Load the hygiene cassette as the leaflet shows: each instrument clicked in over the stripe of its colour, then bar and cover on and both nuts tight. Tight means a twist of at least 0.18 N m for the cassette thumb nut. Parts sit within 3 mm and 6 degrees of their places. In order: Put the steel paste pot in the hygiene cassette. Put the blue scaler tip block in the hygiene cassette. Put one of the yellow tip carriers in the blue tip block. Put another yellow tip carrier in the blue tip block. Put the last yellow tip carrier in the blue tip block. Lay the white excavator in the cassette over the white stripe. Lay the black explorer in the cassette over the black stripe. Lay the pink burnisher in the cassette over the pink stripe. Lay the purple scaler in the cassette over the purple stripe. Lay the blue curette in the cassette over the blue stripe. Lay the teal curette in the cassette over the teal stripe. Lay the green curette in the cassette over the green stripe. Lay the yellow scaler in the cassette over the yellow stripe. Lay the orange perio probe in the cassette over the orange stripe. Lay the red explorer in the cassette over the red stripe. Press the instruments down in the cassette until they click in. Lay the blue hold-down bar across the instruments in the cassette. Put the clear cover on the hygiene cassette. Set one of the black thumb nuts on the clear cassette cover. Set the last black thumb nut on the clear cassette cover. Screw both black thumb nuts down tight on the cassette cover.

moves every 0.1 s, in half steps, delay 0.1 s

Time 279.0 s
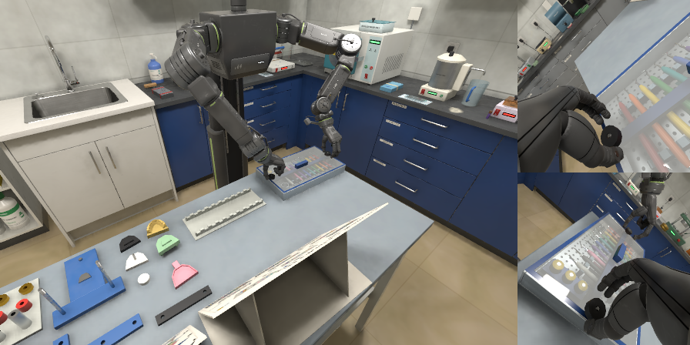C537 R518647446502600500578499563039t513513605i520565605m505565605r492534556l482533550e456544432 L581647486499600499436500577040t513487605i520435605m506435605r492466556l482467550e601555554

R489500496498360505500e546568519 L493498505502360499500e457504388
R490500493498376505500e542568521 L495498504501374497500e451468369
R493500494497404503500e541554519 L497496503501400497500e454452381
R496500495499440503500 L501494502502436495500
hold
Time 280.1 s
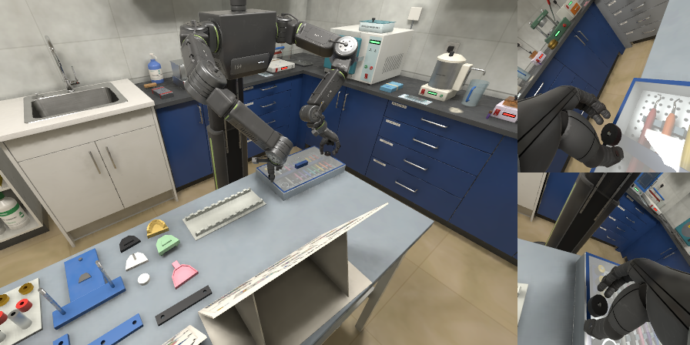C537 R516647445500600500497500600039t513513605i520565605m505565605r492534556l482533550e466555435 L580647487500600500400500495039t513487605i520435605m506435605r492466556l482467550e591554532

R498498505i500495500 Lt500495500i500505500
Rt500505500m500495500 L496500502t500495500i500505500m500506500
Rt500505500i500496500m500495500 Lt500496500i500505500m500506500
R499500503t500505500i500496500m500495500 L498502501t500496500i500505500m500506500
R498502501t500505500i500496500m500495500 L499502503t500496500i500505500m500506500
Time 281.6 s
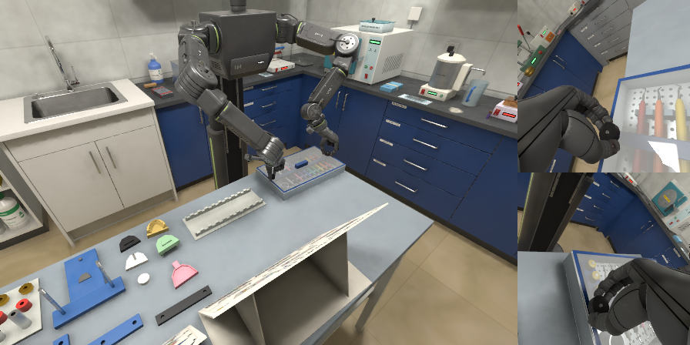C537 R516648446500600500532501595019t512522604i520553605m505554605r492534553l483533548e459555434 L580648487500600500405500531019t513478604i519446605m506447605r492466552l483467547e593552534

R500498500499628498500r500500498l500500498 L498502501498630501500e545532635
R501498502501630497500r500500498l500500498 L498500501497630499500r499500498l500500498e534530631
R501498502501624497500 L498500501497624499500
R500498500503608497500i499491497r500500498l500501498e518452496 L498500501497608499500r500500498l500499498e515500568
R498498501501592497500e519466498 L498500501496592500500
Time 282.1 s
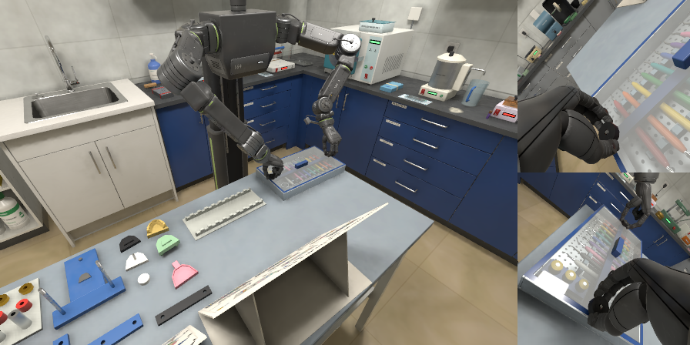C537 R517648446500600500594500533019t512521605i520551605m506553605r492533550l482533545e451545431 L580648487500600501466499594018t512478604i519446605m504447605r492467549l482467544e602555559

R497500499500580500500e506488499 L498500501496580502500
R497500499498586501500t503525492i498493498r500501499l500501499e494512501 L496500502498586501500r500499499l500499499
R498500501498600501500e475540502 L496500500498600501500
R498500501498616501500e459572507 L496500500498616501500
R496500500501624502500e455600516 L497500499500626500500e478454407
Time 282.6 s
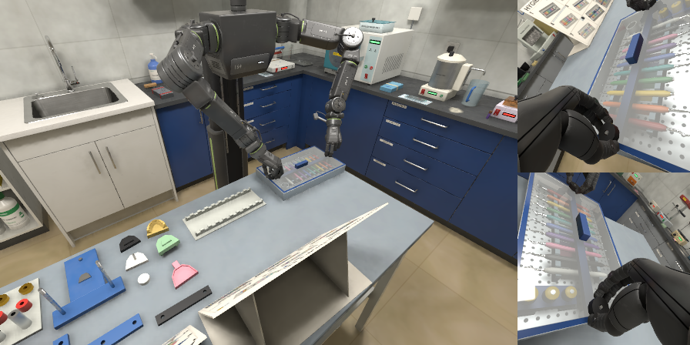C537 R517648446501600500598499480019t512521605i519551605m506553605r492534548l482534543e450546431 L580648487500600500520500598018t512478604i519447605m504447605r492466548l482465543e603550557

R495500498501628502500t505525491m499490496r499501499l500501499 L497498499501630502500r499499499l500499500e476480421
R493500499501630502500 L498500501503632501500m501507497e476514441
R496500500501630502500 L497500503504632498500e478548455
R498502505501630502500e591534519 L499500503504630498500e474566461
R498502505500630500500e652470518 L500502504505630496500e469576459
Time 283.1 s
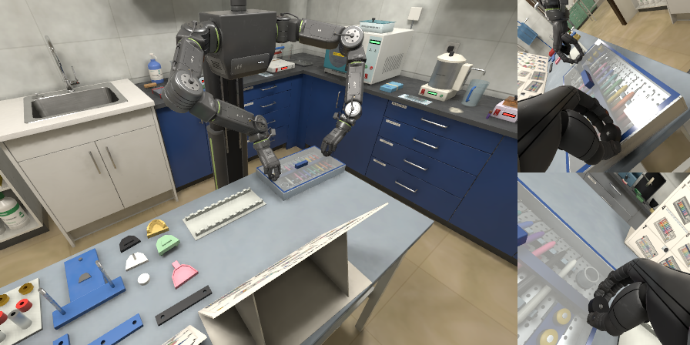C537 R517648445500600501549501413018t513522604i519552605m506553605r491535547l482535543e448562434 L579648487499600498588502548018t514480604i519448604m505449604r491465547l482465543e599547544

R497500503498630501500e683430524 L500502504503630497500t500476492i499507498r500499500
R496498500496622502500t503522493i499490497m499487495r500501499e670426532 L500502504503620497500
R496498500496608502500e629442535 L499500503502604499500
R497498499496580502500 L498500501502576499500i499510497
R498498501498548501500e548486520 L497500499502546499500
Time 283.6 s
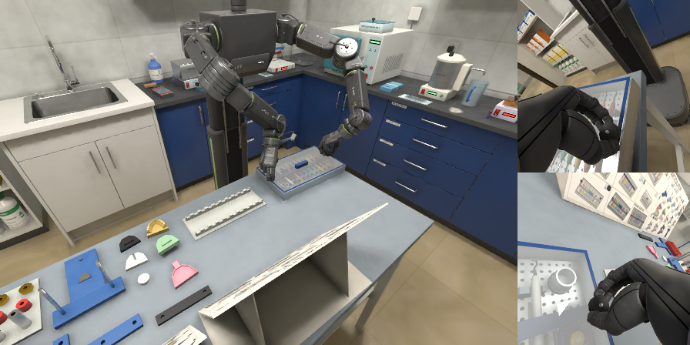C537 R517648445501600500471501404018t514523604i520553605m506554605r491536547l482535542e475554438 L580648487500600499595500470018t513478604i520446605m506447605r491464547l482464543e593557535

hold
Rt500519493i499492497m499489496
Rt500516495i499494498m499491497
hold
Rt500515496 Lt501479494
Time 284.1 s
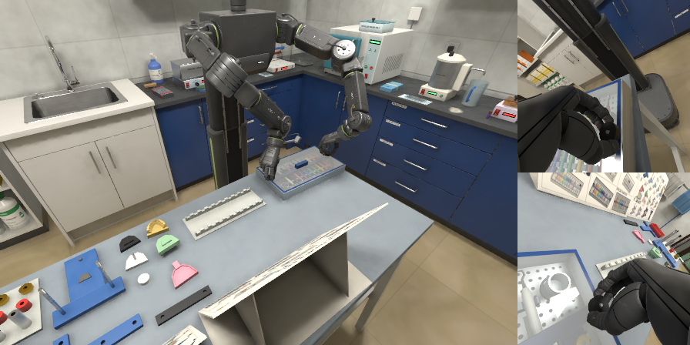C537 R517648445500600500457500410018t514523604i521553605m505554605r491536547l482535542e481552441 L580648487500600500590500456018t512477604i520446605m506447605r491464547l482464543e590558530

Rt500507498i499497499m500496498 L498500501t500490498i499505499m500504499
R499498503t501500500i501500500m501500500 L498498501t500501500i500499500m500500501
R498496501t500499500i500501500m500501500 Lm500499500
Rt500499500i500501500m500501500 L498496501t500501500i500498500m500498500
R500496500500484500500t500498500i500502500m500502500 L498496501498482501500t500501500i500498500
R501496502500458500500t500497500i500503500m500503500 L498496501500456500500t500503500i500497500m500497500
R501496502500422500500t499492500i500510500m500508500r500500501l500499501 L496496502500422500500t500508500i500491500m500489500r500501503l500500502
R497498503500390500500t499494500i499509500m500508500r500498505l500498504e455484476 L498498501500392500500t500507500m500491500l501502504
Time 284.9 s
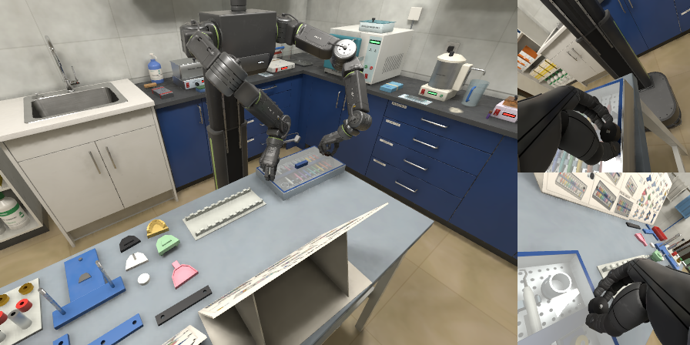C537 R517647445500600500464500407025t514519605i521556605m505558606r491536547l482535542e480551440 L580648487500600500593500463025t512481604i521443605m506444606r491464547l482464543e591557532

R498498505500368500500r500499504l500499503e412502465 L498498501498370501500t500504500r500502504l501503504
R496500506500358500500r500499506l501499505e372518458 L498498501498356501500i499498500r500501504l500502504
R497498508500352500500e345526462 L498496501498350501500r500501504l500500502
R495498504499350498500r500499504l500500502e343520471 L498496501498350501500r500500504l500500502
R495496502498358496500r500500502l500500501 L498496501499360503500r500500502
